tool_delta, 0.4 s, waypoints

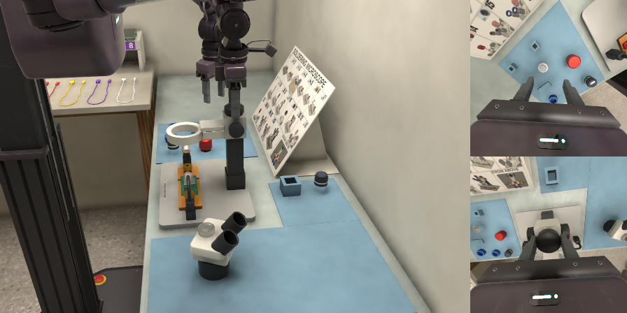R -5 416 980, 0 100 -1, 11 -1 -99, 47. L -70 502 1285, 0 100 0, -60 0 -80, 60. Base. Camera 655, 0 49 87, 100 1 0

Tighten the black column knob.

R500500500500500494525 L500500500 B500500500
